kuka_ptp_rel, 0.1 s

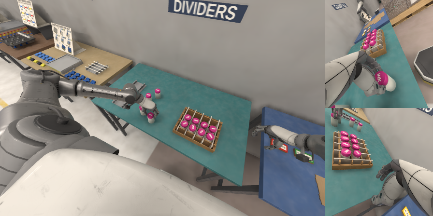R joints 77 88 -125 111 -20 0 102, 516 -362 173, 0 0 -100, 77 63 0, 55, tips 13 15 134, 26 86 136, 7 87 135, -11 43 71. L joints 34 74 -67 121 81 -33 -31, 467 276 86, 0 0 -100, -24 97 0, 40, tips 14 -21 134, 26 -76 136, 7 -77 136, -11 -43 71. Torso joints 906. Base. Camera 122 30 735, 54 24 -80, 41 -91 0

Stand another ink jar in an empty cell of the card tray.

R: PTP_REL {A1 -0.03, A2 0.05, A3 0.02, A4 0.04, A5 -0.02, A6 0.00, A7 -0.01}
R: GRIP(55.4)
L: PTP_REL {A1 0.46, A2 0.88, A3 0.46, A4 1.13, A5 0.39, A6 -0.47, A7 0.64}
L: GRIP(25.0)
L: SET_thumb({thumb_x 0.4, thumb_y -8.7, thumb_z -1.3})
L: SET_index({index_x -0.3, index_y 3.4, index_z -0.2})
L: SET_middle({middle_x -0.5, middle_y 3.8, middle_z -0.7})
L: SET_ring({ring_x 0.0, ring_y 0.0, ring_z -1.6})
